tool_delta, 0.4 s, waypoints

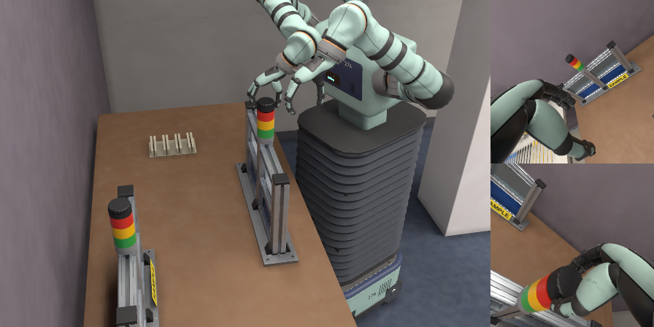R 57 761 1356, 0 100 1, -100 0 4, 45, tips 12 10 104, 18 68 105, 3 68 105. L 134 609 1081, 3 100 -5, 89 0 46, 59, tips 10 -4 104, 18 -76 105, 4 -75 105. Base. Camera 1142, 0 58 81, 100 0 0

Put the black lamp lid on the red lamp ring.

R500500502500501434513t501492500i500507500m500506500 L499500500499500500499t500501500i500501500m500500500 B500500500
